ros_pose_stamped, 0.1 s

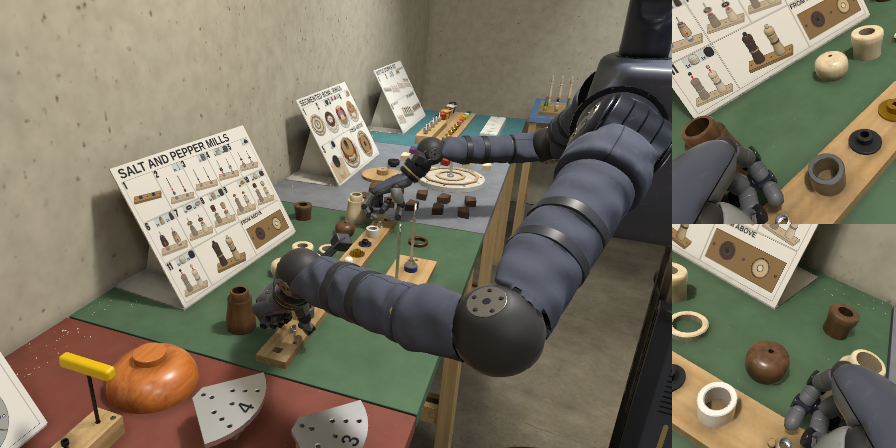R 545 -227 26, -6 34 -94, 98 18 0, 12, tips 18 28 107, 17 66 108, 7 44 74, -10 40 66, -21 39 59. L 518 291 27, -11 -32 -94, -94 34 0, 12, tips 17 -28 106, 17 -66 108, 6 -43 74, -10 -40 66, -22 -39 59. Base. Camera 120 1014 579, 38 -84 -39, -91 -41 2
right_pose: {position: {x: 0.5448, y: -0.2267, z: 0.0265}, orientation: {x: -0.631, y: -0.756, z: -0.113, w: 0.134}}
right_gripper: {position: 0.0119}
right_thumb: {thumb_x: 0.0176, thumb_y: 0.0280, thumb_z: 0.1066}
right_index: {index_x: 0.0174, index_y: 0.0659, index_z: 0.1077}
right_middle: {middle_x: 0.0066, middle_y: 0.0439, middle_z: 0.0740}
right_ring: {ring_x: -0.0097, ring_y: 0.0402, ring_z: 0.0659}
right_little: {little_x: -0.0215, little_y: 0.0393, little_z: 0.0591}
left_pose: {position: {x: 0.5183, y: 0.2909, z: 0.0268}, orientation: {x: 0.566, y: -0.806, z: 0.101, w: 0.142}}
left_gripper: {position: 0.0120}
left_thumb: {thumb_x: 0.0171, thumb_y: -0.0277, thumb_z: 0.1061}
left_index: {index_x: 0.0173, index_y: -0.0662, index_z: 0.1079}
left_middle: {middle_x: 0.0064, middle_y: -0.0432, middle_z: 0.0741}
left_ring: {ring_x: -0.0101, ring_y: -0.0400, ring_z: 0.0657}
left_little: {little_x: -0.0217, little_y: -0.0391, little_z: 0.0594}
base: {forward: 0.0000, left: 0.0000, turn_left: 0.000}

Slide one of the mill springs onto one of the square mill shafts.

right_pose: {position: {x: 0.5494, y: -0.2262, z: 0.0093}, orientation: {x: -0.632, y: -0.755, z: -0.112, w: 0.133}}
right_thumb: {thumb_x: 0.0175, thumb_y: 0.0274, thumb_z: 0.1066}
right_index: {index_x: 0.0181, index_y: 0.0658, index_z: 0.1077}
right_middle: {middle_x: 0.0066, middle_y: 0.0440, middle_z: 0.0741}
right_ring: {ring_x: -0.0098, ring_y: 0.0402, ring_z: 0.0660}
right_little: {little_x: -0.0216, little_y: 0.0393, little_z: 0.0587}
left_pose: {position: {x: 0.5226, y: 0.2899, z: 0.0106}, orientation: {x: 0.566, y: -0.806, z: 0.100, w: 0.141}}
left_thumb: {thumb_x: 0.0171, thumb_y: -0.0273, thumb_z: 0.1068}
left_index: {index_x: 0.0172, index_y: -0.0662, index_z: 0.1079}
left_middle: {middle_x: 0.0064, middle_y: -0.0436, middle_z: 0.0736}
left_little: {little_x: -0.0212, little_y: -0.0393, little_z: 0.0590}
